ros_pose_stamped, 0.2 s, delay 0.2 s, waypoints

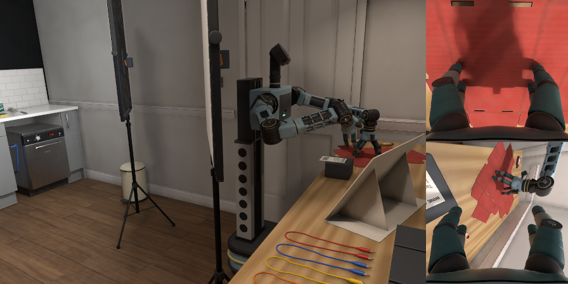R 512 -146 1020, 15 81 -57, 10 56 82, 112, tips 19 -66 131, 19 66 131, -19 66 131, -19 -66 131. L 539 158 836, -1 0 -100, 83 55 -1, 112, tips 18 66 131, 19 -66 131, -19 -66 131, -19 66 131. Base. Camera 742 -1769 1392, -52 82 -25, 85 53 -4
right_pose: {position: {x: 0.5121, y: -0.1462, z: 1.0195}, orientation: {x: 0.079, y: 0.882, z: 0.463, w: 0.041}}
right_gripper: {position: 0.1117}
right_thumb: {thumb_x: 0.0186, thumb_y: -0.0659, thumb_z: 0.1311}
right_index: {index_x: 0.0186, index_y: 0.0657, index_z: 0.1312}
right_middle: {middle_x: -0.0186, middle_y: 0.0658, middle_z: 0.1312}
right_ring: {ring_x: -0.0186, ring_y: -0.0658, ring_z: 0.1312}
left_pose: {position: {x: 0.5393, y: 0.1578, z: 0.8361}, orientation: {x: -0.472, y: -0.882, z: 0.003, w: 0.004}}
left_gripper: {position: 0.1117}
left_thumb: {thumb_x: 0.0183, thumb_y: 0.0664, thumb_z: 0.1315}
left_index: {index_x: 0.0186, index_y: -0.0656, index_z: 0.1313}
left_middle: {middle_x: -0.0186, middle_y: -0.0663, middle_z: 0.1313}
left_ring: {ring_x: -0.0186, ring_y: 0.0664, ring_z: 0.1306}
base: {forward: 0.0000, left: 0.0000, turn_left: 0.000}

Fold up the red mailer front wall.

right_pose: {position: {x: 0.5123, y: -0.1461, z: 1.0194}, orientation: {x: 0.079, y: 0.881, z: 0.464, w: 0.041}}
right_thumb: {thumb_x: 0.0186, thumb_y: -0.0658, thumb_z: 0.1312}
right_middle: {middle_x: -0.0186, middle_y: 0.0657, middle_z: 0.1312}
right_ring: {ring_x: -0.0186, ring_y: -0.0657, ring_z: 0.1312}
left_pose: {position: {x: 0.5379, y: 0.1566, z: 0.8338}, orientation: {x: -0.479, y: -0.878, z: 0.004, w: 0.004}}
left_thumb: {thumb_x: 0.0189, thumb_y: 0.0662, thumb_z: 0.1311}
left_index: {index_x: 0.0186, index_y: -0.0664, index_z: 0.1314}
left_middle: {middle_x: -0.0186, middle_y: -0.0662, middle_z: 0.1314}
left_ring: {ring_x: -0.0186, ring_y: 0.0660, ring_z: 0.1314}
base: {forward: 0.0001, left: 0.0008, turn_left: 0.001}
